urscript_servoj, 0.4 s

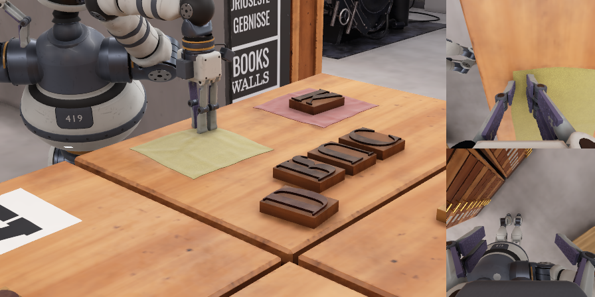R joints 162 31 95 95 -41 -113 77, 280 -115 149, 0 0 -100, 0 -100 0, 120. L joints 157 -24 -64 87 49 -88 -103, 426 330 19, 1 1 -100, 77 64 1, 22. Torso joints 383. Camera 1858 372 529, -93 0 -37, 1 100 -2
servoj([2.8307, 0.5349, 1.6528, 1.6580, -0.7070, -1.9653, 1.3418]) # right
rq_move(0) # right
servoj([2.7350, -0.4125, -1.1114, 1.5176, 0.8628, -1.5370, -1.8029]) # left
rq_move(208) # left
set_torso([0.383])

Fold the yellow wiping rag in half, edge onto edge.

servoj([2.8312, 0.5332, 1.6529, 1.6559, -0.7076, -1.9657, 1.3414]) # right
servoj([2.8410, -0.4117, -0.9893, 1.6057, 0.7785, -1.4619, -1.7797]) # left
rq_move(220) # left
